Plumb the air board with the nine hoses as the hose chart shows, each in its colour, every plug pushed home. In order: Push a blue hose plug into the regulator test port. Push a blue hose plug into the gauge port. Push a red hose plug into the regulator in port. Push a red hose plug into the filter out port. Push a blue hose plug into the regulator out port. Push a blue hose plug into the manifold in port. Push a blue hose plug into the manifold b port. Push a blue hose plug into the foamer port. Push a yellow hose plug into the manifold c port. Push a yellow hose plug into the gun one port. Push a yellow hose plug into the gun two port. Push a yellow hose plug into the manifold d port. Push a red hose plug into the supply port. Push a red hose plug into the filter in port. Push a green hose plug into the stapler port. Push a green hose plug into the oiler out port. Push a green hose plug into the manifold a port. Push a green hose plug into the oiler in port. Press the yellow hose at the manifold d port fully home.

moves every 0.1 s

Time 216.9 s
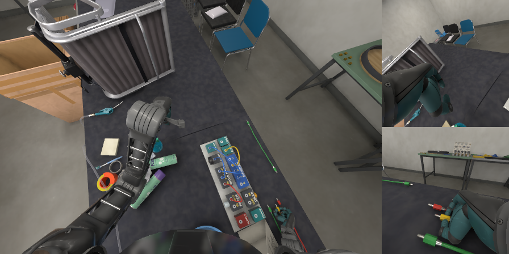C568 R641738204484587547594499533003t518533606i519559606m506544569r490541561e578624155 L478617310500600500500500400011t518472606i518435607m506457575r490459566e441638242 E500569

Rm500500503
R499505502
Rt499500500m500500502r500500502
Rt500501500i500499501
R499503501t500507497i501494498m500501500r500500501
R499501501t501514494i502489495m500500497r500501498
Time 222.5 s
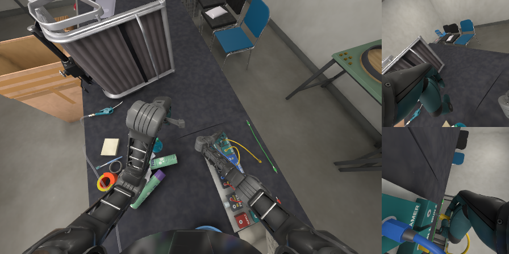C568 R561715310581553475530500596002t519535606i518558608m506545563r490542556e561641236 L478617310500600500500500400011t518472606i518435607m506457575r490459566e441638242 E500569

hold
hold
R500499500
hold
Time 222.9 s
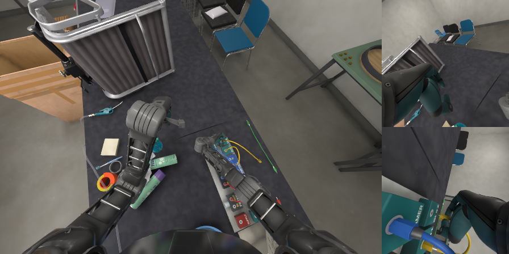C568 R561716310581553475529500596002t519535606i518558608m506545563r490542556e561641236 L478617310500600500500500400011t518472606i518435607m506457575r490459566e441638242 E500569

hold
hold
R500503499
R500505499
R500505499
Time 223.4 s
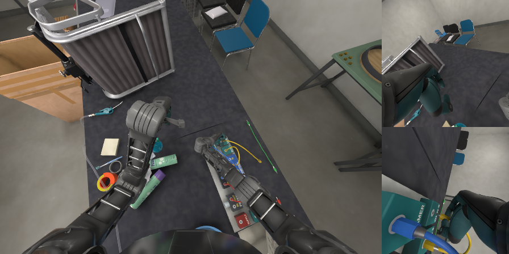C568 R561717309581553475530500596002t519535606i518558608m506545563r490542556e560641236 L478617310500600500500500400011t518472606i518435607m506457575r490459566e441638242 E500569

R500504500
R500503499
R499503500
R497503502
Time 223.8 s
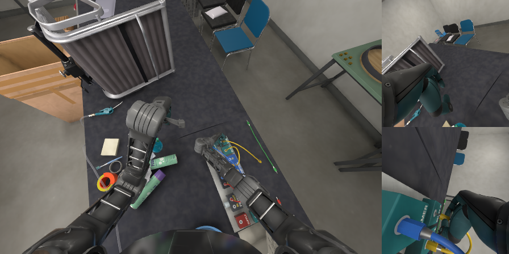C568 R561718309581553475530500596002t519535606i518558608m506545563r490542556e559640237 L478617310500600500500500400011t518472606i518435607m506457575r490459566e441638242 E500569

R495502505
R495502505
hold
Rt503518489i504483489r500501500
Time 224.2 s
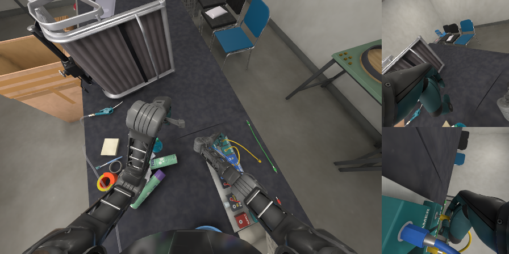C568 R560719310581553475530500596002t517535607i518558608m506545563r490542556e557639239 L478617310500600500500500400011t518472606i518435607m506457575r490459566e441638242 E500569

R498501501
hold
hold
hold
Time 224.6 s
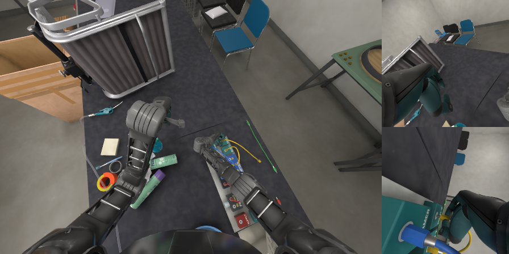C568 R560719310581553475530500596002t517535607i518558608m506545563r490543556e557639239 L478617310500600500500500400011t518472606i518435607m506457575r490459566e441638242 E500569

R497501502
R496503502
R496507501
R497510499
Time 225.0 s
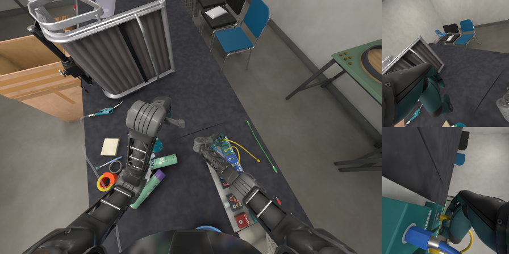C568 R559720310581553475530500596002t517534607i518558608m506545563r490543556e555639240 L478617310500600500500500400011t518472606i518435607m506457575r490459566e441638242 E500569

R497511498e493496508
R498511497e495496508
R500508498e497497507
Re499498505
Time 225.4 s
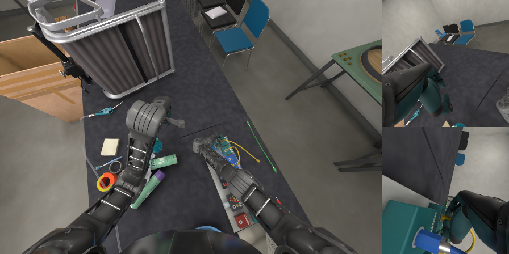C568 R559723310581553475530499596002t515534606i518559608m506545563r490543556e553637242 L478617310500600500500500400011t518472606i518435607m506457575r490459566e441638242 E500569

R499506498
R499505497
R499505496
R500505495t507519489e503500502
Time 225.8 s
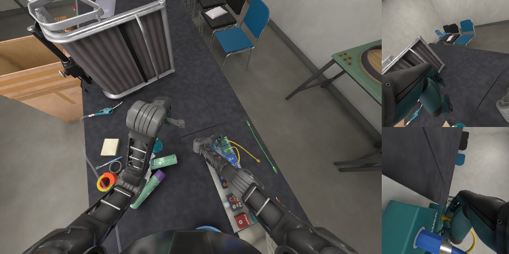C568 R559723310581553475529499596002t514534606i518559608m506545563r490543556e554637243 L478617310500600500500500400011t518472606i518435607m506457575r490459566e441638242 E500569

Re504499503
R501504496
R501504497
R501504498
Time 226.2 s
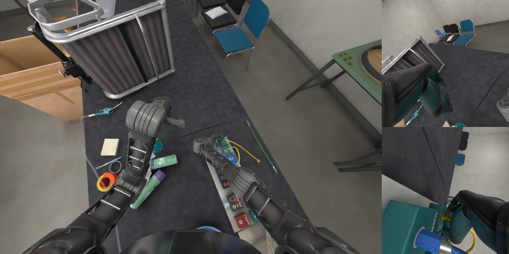C568 R559723310581553475529500596002t514534606i518559608m506545563r490543556e555637244 L478617310500600500500500400011t518472606i518435607m506457575r490459566e441638242 E500569

R500501499
R500497500
R500496500
hold
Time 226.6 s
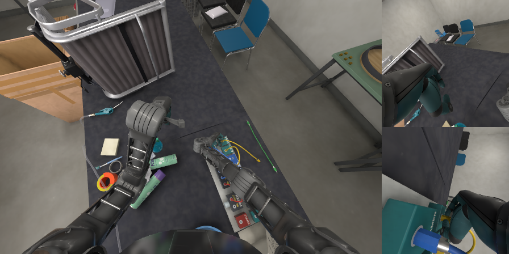C569 R558724309581553474530500595002t517534607i518558608m506545563r490543556e555639243 L477619310500600500499500400011t518472606i518435607m506457575r490459566e439640242 E500569

hold
hold
Rt504515492i503487492
Rt501505498i501495498
R499499501t500499500i500501500
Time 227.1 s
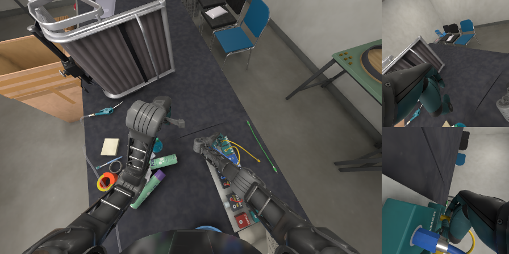C569 R558724309581553474530500595002t518534607i518558608m506545563r490543556e554639243 L477619310500600500499500400011t518472606i518435607m506457575r490459566e439640242 E500569

Rt500496501i500503500
Rt499494501i499506500
Rt500493499i499507499m500499505r500498504
Rt500497499m500498507r500499505
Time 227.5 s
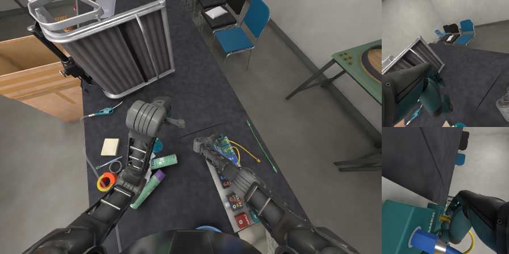C568 R559722311581553475529500596012t517528607i517565608m507544565r490542558e556637244 L478617310500600500500500400011t518472606i518435607m506457575r490459566e441638242 E500569

Rm500498508r500499505
Rm500500506r500499506
Rm500501504
Rm500501503r500499504
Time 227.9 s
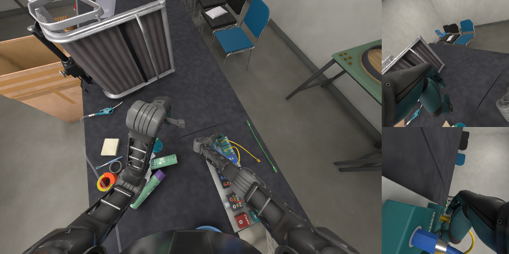C568 R559722310581553475530500596012t517528607i517566607m507543573r490541564e556637244 L478617310500600500500500400011t518472606i518435607m506457575r490459566e441638242 E500569

hold
hold
R493496502
R487490504
R483478508501500502500
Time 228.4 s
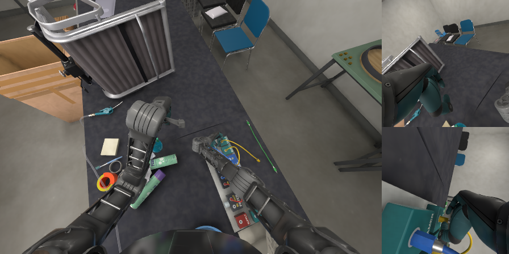C569 R555722310581553474530500595012t517528607i517566607m507544574r490541566e553639243 L477619310500600500499500400011t518472606i518435607m506457575r490459566e439640242 E500569

R488468509501500505500
R500461507502500509500e541505491
R510458506504499512500
R517455505505499514500
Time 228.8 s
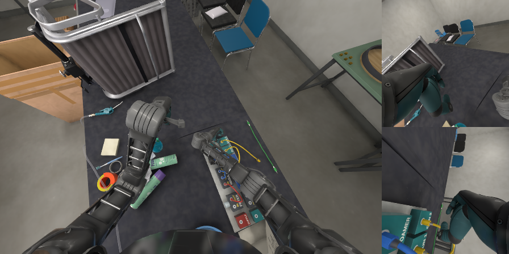C569 R555709312574563477529500596012t517528607i517566607m507544574r490541566e570642238 L478620308500600500500500400011t518472606i518435607m506457575r490459566e441642240 E500569

R520450505505500517500
R524445505505500520500
R526444504506499521500
R527445502506499521500e548488480
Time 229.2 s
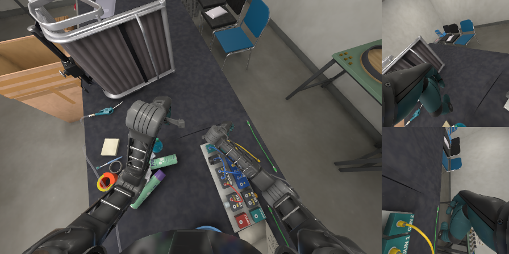C568 R562688316557580483528500596012t517528607i517566607m507544574r490541566e590637232 L478617310500600500500500400011t518472606i518435607m506457575r490459566e441638242 E500569

R527446501506499522500e545485480
R530446501506500523500e542483479
R532448500507500523500e539482476
R533449499507499523500
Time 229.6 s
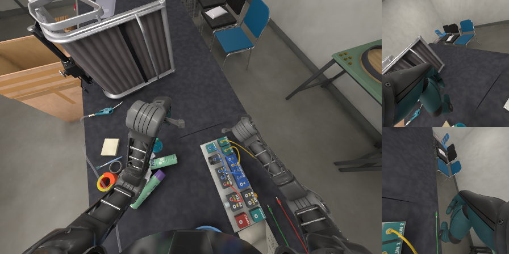C568 R572666317529595491527501596012t517528607i517566607m507544574r490541566e608630223 L478617310500600500500500400011t518472606i518435607m506457575r490459566e441638242 E500569

R532451496506499523500
R529454494506499523500
R524462495505499521500
R519470497504499516500
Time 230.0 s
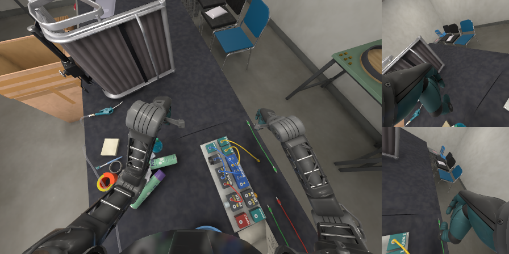C568 R584645316494600501525500597012t517528607i517566607m507544574r490541566e619623212 L478617310500600500500500400011t518472606i518435607m506457575r490459566e441638242 E500569

R513479499503499510500
R508487499502500506500
R504495498
R501499499
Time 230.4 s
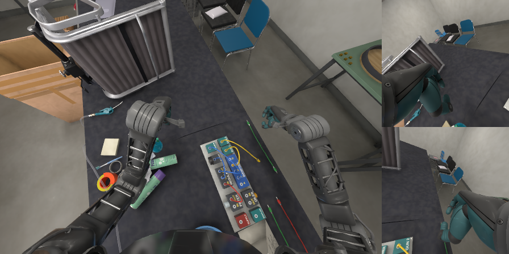C568 R588639315484599504524500597012t517528607i517566607m507544574r490541566e621622209 L478617310500600500500500400011t518472606i518435607m506457575r490459566e441638242 E500569

hold
hold
hold
B500500497
B500500492
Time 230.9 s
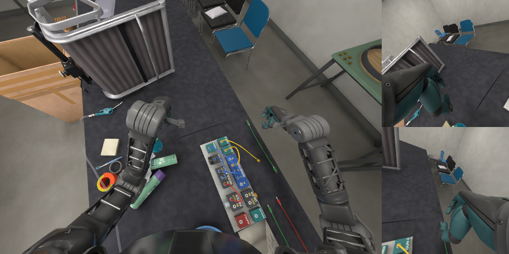C568 R588639315484599504525500597012t517528607i517566607m507544574r490541566e621622209 L478617310500600500500500400011t518472606i518435607m506457575r490459566e441638242 E500569

B500500486
B500500480
B500500474
B500500469
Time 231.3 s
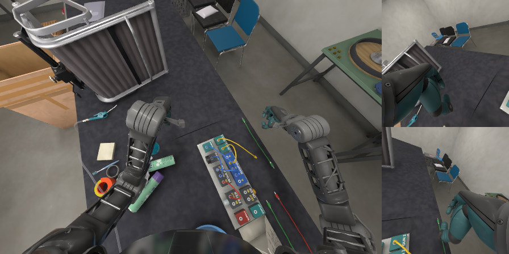C569 R591640308484599505526500597012t517528607i517566607m507544574r490541566e622623203 L481618305500600500499500400011t518472606i518435607m506457575r490459566e442639237 E500569

B500500464
B500500459
B500500454
B500500449
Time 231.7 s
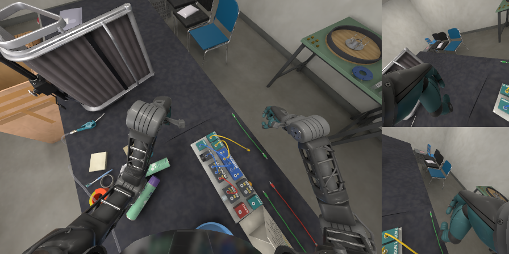C569 R587641313484599504524500597012t517528607i517566607m507544574r490541566e621624207 L478619308500600500500500400011t518472606i518435607m506457575r490459566e441640240 E500569

B500500445
B500500440
B500500436
B500500432
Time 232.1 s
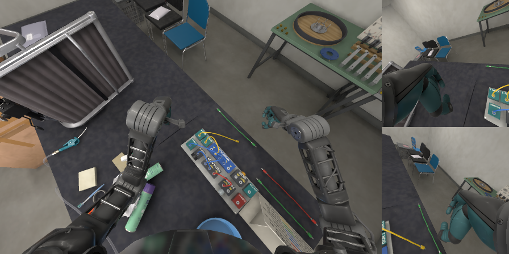C569 R591635313484599505527500596012t517528607i517566607m507544574r490541566e622618209 L482613311500600500498500400011t518472606i518435607m506457575r490459566e442634242 E500569

B500500428
B500500425
B500500422
B500500419
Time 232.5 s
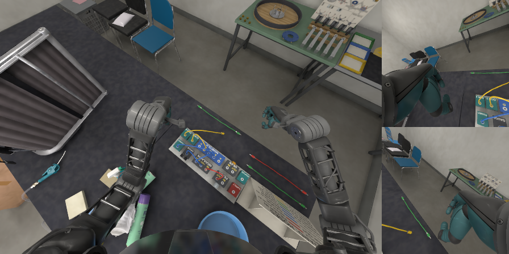C569 R592641311484599505527500596012t517528607i517566607m507544574r490541566e622624207 L483619309500600500497500400011t518472606i518435607m506457575r490459566e442640240 E500569

B500500416
B500500414
B500500412
B500500410
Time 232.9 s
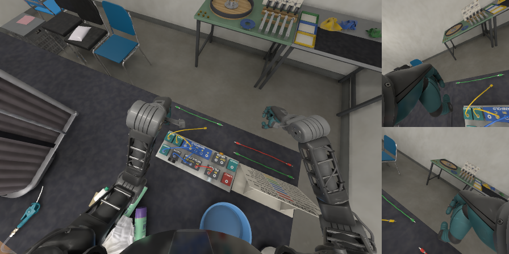C569 R590642309484599505528500596012t517528607i517566607m507544574r490541566e619624206 L480620308500600500497500400011t518472606i518435607m506457575r490459566e439641240 E500569

B500500409
B500500409
B500500408
B500500408
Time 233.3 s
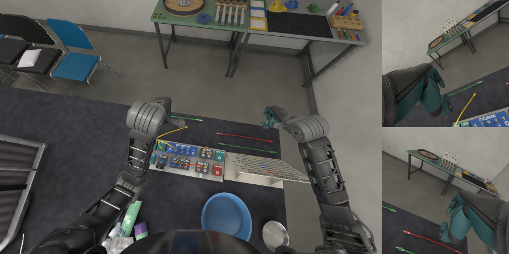C569 R592643309484599505527500596012t517528607i517566607m507544574r490541566e621626205 L482621307500600500497500400011t518472606i518435607m506457575r490459566e441642238 E500569

B500500408
B500500409
B500500409
B500500410
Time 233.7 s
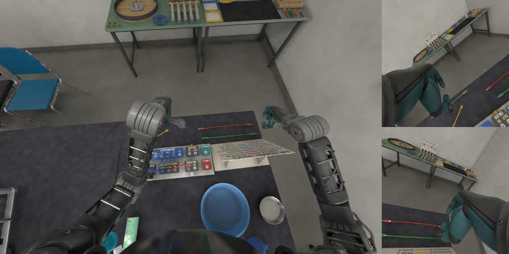C569 R587640308484599505527500596012t517528607i517566607m507544574r490541566e617623205 L478618307500600500497500400011t518472606i518435607m506457575r490459566e437639238 E500569

B500500412
B500500414
B500500416
B500500419
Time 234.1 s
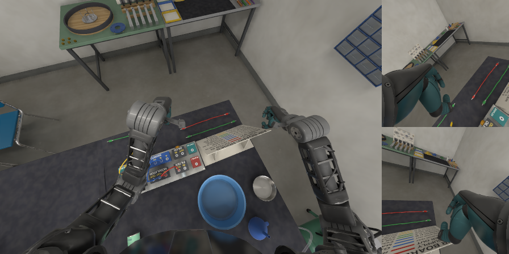C569 R590644310484599505527500596012t517528607i517566607m507544574r490541566e619626206 L480621309500600500497500400011t518472606i518435607m506457575r490459566e439643240 E500569

B500500422
B500500425
B500500427
B500500431
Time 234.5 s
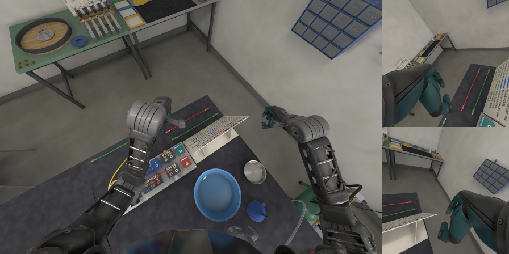C569 R589644311484599505527500596012t517528607i517566607m507544574r490541566e619626206 L480622309500600500498500400011t518472606i518435607m506457575r490459566e439643240 E500569

B500500435
B500500440
B500500444
B500500449
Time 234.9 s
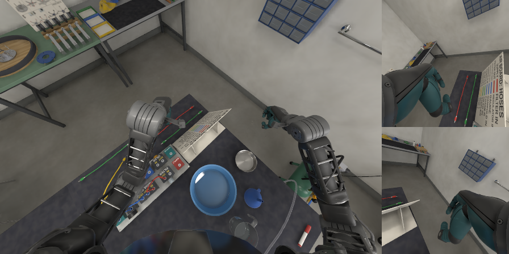C569 R589640312484599505527500596012t517528607i517566607m507544574r490541566e619623207 L480618310500600500497500400011t518472606i518435607m506457575r490459566e440639242 E500569

B500500454
B500500459
B500500464
B500500469
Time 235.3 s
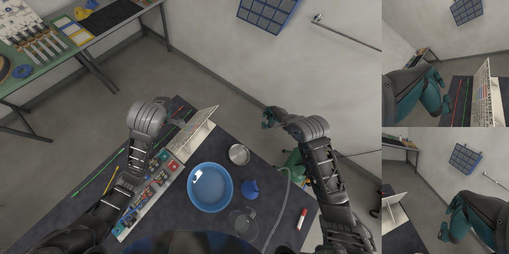C568 R593642314484599505525500597012t517528607i517566607m507544574r490541566e625624208 L484620310500600500499500400011t518472606i518435607m506457575r490459566e445641242 E500569

B500500474
B500500480
B500500485
B500500491
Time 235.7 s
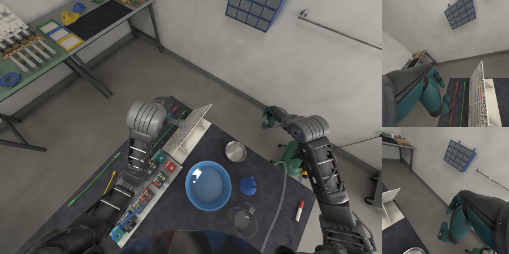C569 R582640310484599504525500597012t517528607i517566607m507544574r490541566e615622204 L473617305500600500500500400011t518472606i518435607m506457575r490459566e435638237 E500569

hold
hold
hold
L500501500
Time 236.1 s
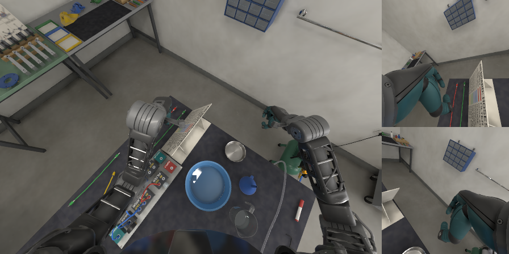C569 R582640310484599504524500597012t517528607i517566607m507544574r490541566e615622204 L472617305500600500500500400011t518472606i518435607m506457575r490459566e435638237 E500569

L499506501499498500500
L497514502498496499500e491502496
L494524503497493499500e483503493
L491534504495490498500e477504489
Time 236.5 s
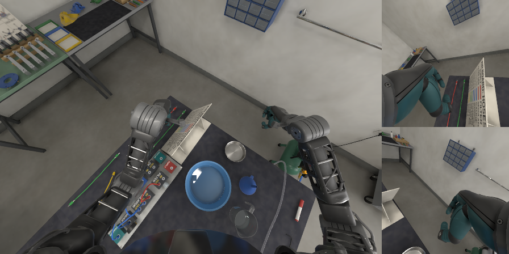C569 R582639310484599504524500597012t517528607i517566607m507544574r490541566e615622204 L471624306501600497507497400011t518472606i518435607m506457575r490459566e431639235 E500569

L488545503494487498500e473504485
L483555501493485498500e468504481
L477564498492482498500e463503478
L470571494492479497500e459500475
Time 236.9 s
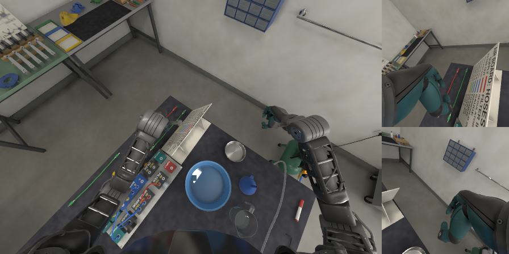C569 R582640310484599504524500597012t517528607i517566607m507544574r490541566e615622204 L465644306505599488526487404011t518472606i518435607m506457575r490459566e419641228 E500569

L463577489492476498500e456497472
L455581482492474499500e454493471
L447583474492472500500e453488471
L438581467493471501500e452483470
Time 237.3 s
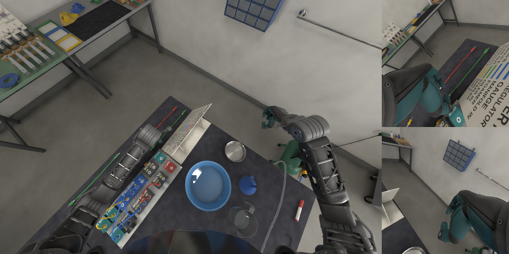C569 R585641314484599504525500597012t517528607i517566607m507544574r490541566e617623207 L450678303513597480557476421011t518472606i518435607m506457575r490459566e403639221 E500569

L430577461494470503500e454479471
L424570455496469505500e456475474
L419562451497469506500e458472476
L416551449498470507500e462470479
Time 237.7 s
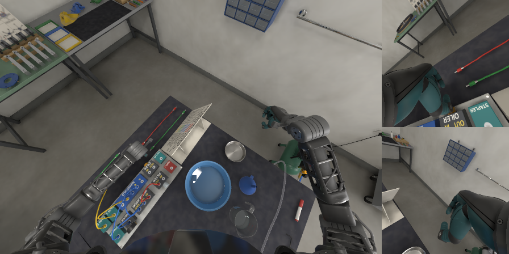C569 R582640310484599504524500597012t517528607i517566607m507544574r490541566e615622204 L413709278516597480588477459011t518472606i518435607m506457575r490459566e382628206 E500569

L416540450500472509500e466469483
L419530452501474510500e470469487
L424521455502476510500e474471490
L431513460503479509500e478473492
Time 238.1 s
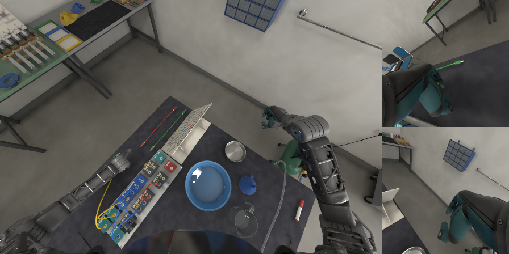C569 R582640310484599504524500597012t517528607i517566607m507544574r490541566e615622204 L380720259509599486599490493011t518472606i518435607m506457575r490459566e370616200 E500569

L440506466503483509500e483476494
L451502473502487507500e487480496
L464500480502490506500e491486498
L477500487501494504500e494491499
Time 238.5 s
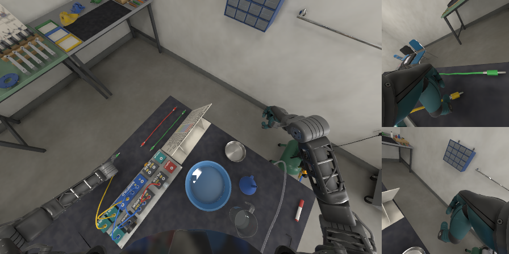C569 R582640310484599504524500597012t517528607i517566607m507544574r490541566e615622204 L361721249502600491599499511011t518472606i518435607m506457575r490459566e364607198 E500569

L490500494
L497500499500499501500
hold
hold
hold
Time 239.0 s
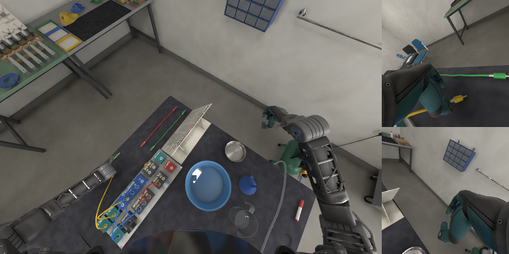C569 R585641314484599504525500597012t517528607i517566607m507544574r490541566e617623207 L362722253501600491599500512011t518472606i518435607m506457575r490459566e366608202 E500569

L500500500
L500501500
L501505499
L502510499
L504515499
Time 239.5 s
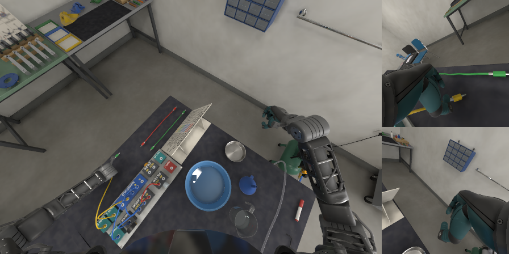C569 R585641314484599504525500597012t517528607i517566607m507544574r490541566e617623207 L363725252501600491599500512011t518472606i518435607m506457575r490459566e367609202 E500569

L505518500
L504519501500501499500
L503518502
L502516503500500500500
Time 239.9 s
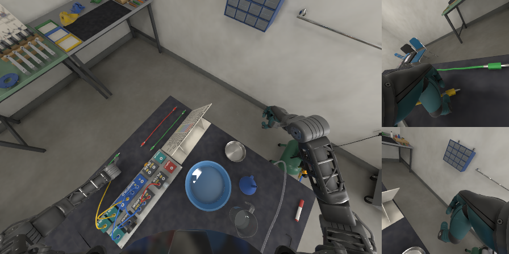C569 R585641314484599504525500597012t517528607i517566607m507544574r490541566e617623207 L364733253502600491599499511011t518472606i518435607m506457575r490459566e371616203 E500569

L502513504
L500509504
L498506502
L498503501
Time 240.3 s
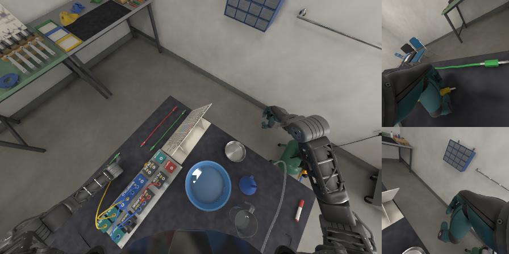C569 R582639310484599504524500597012t517528607i517566607m507544574r490541566e615622204 L362735250501600491599500512011t518472606i518435607m506457575r490459566e372618199 E500569

hold
hold
hold
L501500500t500495500i500504500
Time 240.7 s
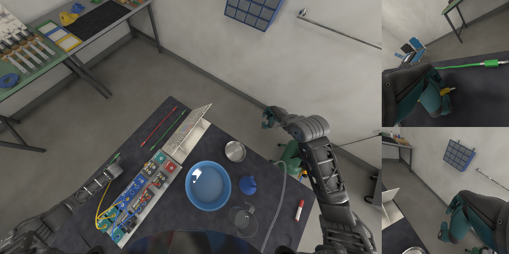C569 R585641314484599504525500597012t517528607i517566607m507544574r490541566e617623207 L364736254501600491599500512011t518472606i518435607m506457575r490459566e374620204 E500569

L502500500
Li500505500
Lt500498500i501505500
Lt500499500i501505500
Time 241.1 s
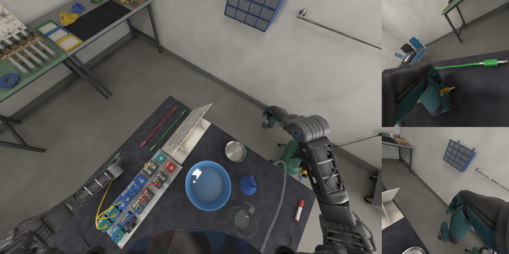C569 R582639310484599504524500597012t517528607i517566607m507544574r490541566e615622204 L362735250501600491599500512003t518467607i518440608m506457575r490459566e372618199 E500569

Lt500502500i500501500
Lt501496497i501505497m500500498r500500499
Lt501488493i502511493m500500497r500500497
L500497500t502483491i503515490m500500497
